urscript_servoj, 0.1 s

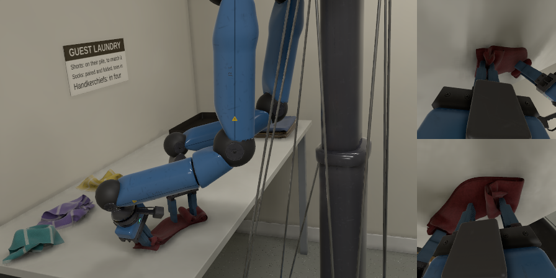R joints -45 5 79 0 -84 76, 347 53 26, 0 0 -100, -52 -86 0, 56. L joints 25 -5 82 31 -91 -23, 369 221 24, 3 -56 -83, 8 -83 56, 7. Torso joints 833. Base. Camera -318 1105 601, 45 -85 -27, -89 -45 -8
servoj([-0.7887, 0.0827, 1.3872, -0.0002, -1.4707, 1.3309]) # right
rq_move(102) # right
servoj([0.4323, -0.0824, 1.4397, 0.5491, -1.5935, -0.3983]) # left
rq_move(235) # left
set_torso([0.833])
set_base([0.000, 0.000, 0.0000])

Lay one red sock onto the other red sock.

servoj([-0.7904, 0.0924, 1.3713, -0.0002, -1.4650, 1.3322]) # right
rq_move(105) # right
servoj([0.4331, -0.0814, 1.4378, 0.5498, -1.5940, -0.3992]) # left
rq_move(241) # left
set_base([0.000, 0.000, 0.0002])
